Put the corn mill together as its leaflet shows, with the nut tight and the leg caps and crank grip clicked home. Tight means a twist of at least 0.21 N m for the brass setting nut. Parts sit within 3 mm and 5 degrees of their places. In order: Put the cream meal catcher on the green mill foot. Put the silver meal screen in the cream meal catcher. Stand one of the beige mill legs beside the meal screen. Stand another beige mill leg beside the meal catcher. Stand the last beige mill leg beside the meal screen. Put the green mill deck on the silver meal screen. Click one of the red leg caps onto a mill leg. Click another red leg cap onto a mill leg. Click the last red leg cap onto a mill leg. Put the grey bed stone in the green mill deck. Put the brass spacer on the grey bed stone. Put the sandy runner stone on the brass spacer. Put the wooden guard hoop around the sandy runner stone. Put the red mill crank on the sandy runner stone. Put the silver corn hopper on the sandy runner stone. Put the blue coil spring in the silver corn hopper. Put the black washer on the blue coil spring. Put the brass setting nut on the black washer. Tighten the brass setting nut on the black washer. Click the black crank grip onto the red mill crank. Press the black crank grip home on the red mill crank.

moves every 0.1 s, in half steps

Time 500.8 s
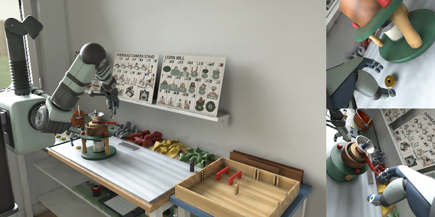C515 R435597590500600500503500600039t513513605i520565606m505565605r492534555e437519500 L373657640500600500410500456055t512493604i520425605m505427605r492466555e296566649

L498510498t500495500i500505500m500505500
L500510498i500506500m500504500
L500510498i500505500m500502500
L502510498t500498500i500501500
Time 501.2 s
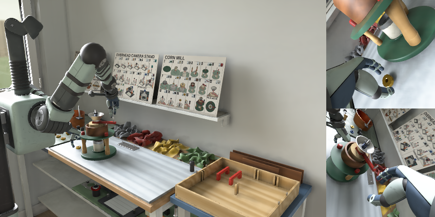C515 R435597590500600500503500600039t513513605i520565606m505565605r492534555e437519500 L373659640500600500410500456045t512489604i520431605m505432605r492466555e297568649

L500510498t500493499i500502500m500504499r500500499
L500510498t501500500i500501500m500501500r500500501
L500508498t500501500i500502500
Lr500500501
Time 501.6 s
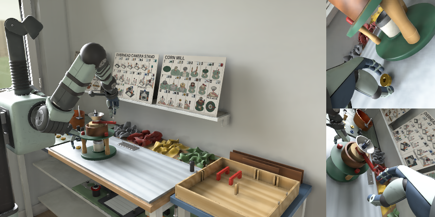C515 R435597590500600500503500600039t513513605i520565606m505565605r492534555e437519500 L373661640500600500410500456042t513487604i520432605m505434605r492466556e298569650

L497502496m500499500
hold
hold
hold
L500500500
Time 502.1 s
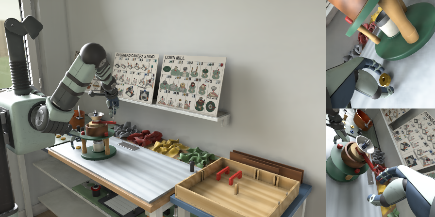C515 R435597590500600500503500600039t513513605i520565606m505565605r492534555e437519500 L373661640500600500410500456043t513488604i520433605m505433605r492466556e298569650

L501502504
hold
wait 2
Lt500497500i500503500m500503500
Lt500495500i500505500m500505500
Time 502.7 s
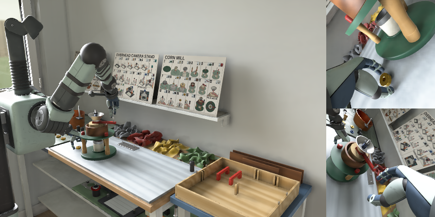C515 R435597590500600500503500600039t513513605i520565606m505565605r492534555e437519500 L373662641500600500410500456042t513488604i520433605m505433605r492466556e298569650

hold
Lt500496500i500505500m500505500
Lt500496500i500505500m500505500
Li500505500m500505500
